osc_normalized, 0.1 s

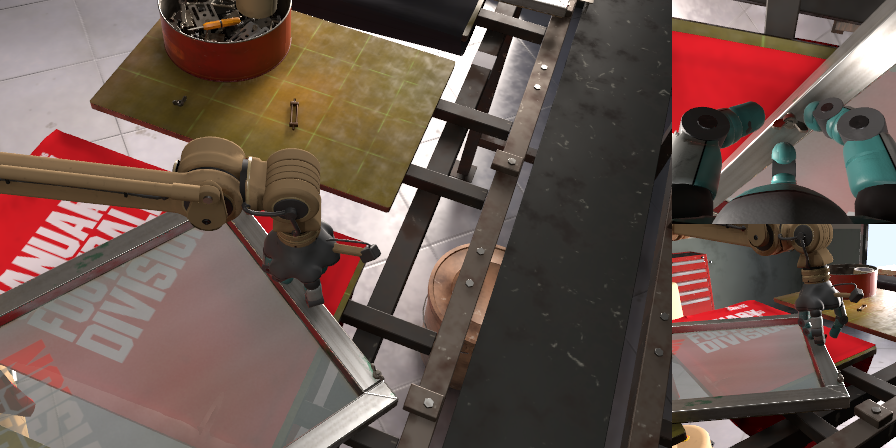R 780 -323 55, 10 -4 -99, -91 -41 -7, 37, tips 0 -28 120, 25 15 120, -26 15 120. Camera 542 -850 1001, 27 52 -81, 92 -39 6

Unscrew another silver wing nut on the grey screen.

[0.000, -0.004, -0.005, 0.000, 0.000, -0.034, 0.74, 0.000, 0.000, 0.000, -0.012, -0.007, 0.020, 0.024, -0.013, 0.020]
